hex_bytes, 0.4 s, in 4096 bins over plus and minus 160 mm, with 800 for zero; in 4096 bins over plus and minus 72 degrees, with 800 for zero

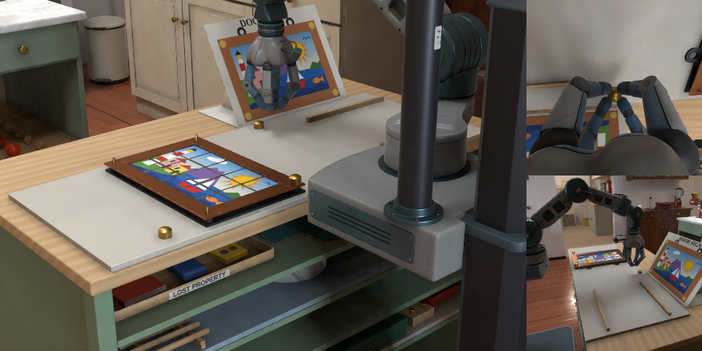R 10 609 1904, 0 100 0, -98 0 19, 20, tips 0 -19 157, 20 0 156, 0 20 157, -19 0 157. Base. Camera 1493, -1 38 92, 100 2 0

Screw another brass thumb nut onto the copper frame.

A00AD48037FE8032BCF8580080D7FA7EC8007F98007EC7F980D8007F9800800800
